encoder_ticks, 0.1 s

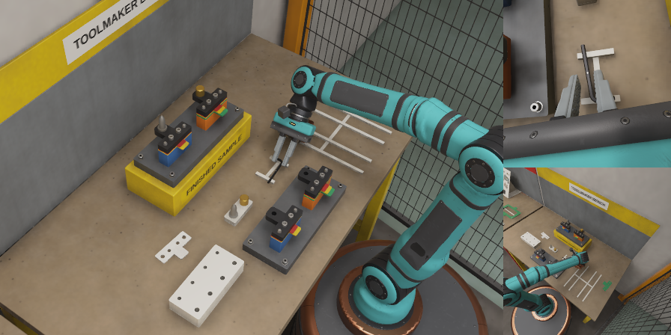R joints 25 -14 126 37 86 60, 457 -40 42, 5 64 -77, 100 -7 0, 20. Camera 147 1043 1292, 22 -62 -76, -91 -41 7
2336,1888,3482,2467,3023,2728,20

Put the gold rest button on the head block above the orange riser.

2329,1884,3479,2459,3021,2739,36
